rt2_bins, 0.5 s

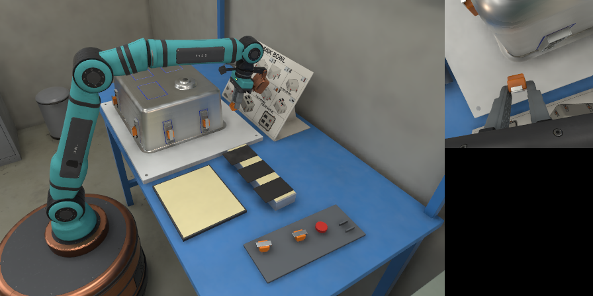R 721 -317 93, -21 8 -97, 40 92 -1, 23. Base. Camera -126 -1105 794, 55 56 -63, 71 -70 0

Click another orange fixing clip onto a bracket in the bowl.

0 134 171 113 143 165 155 255 128 128 128
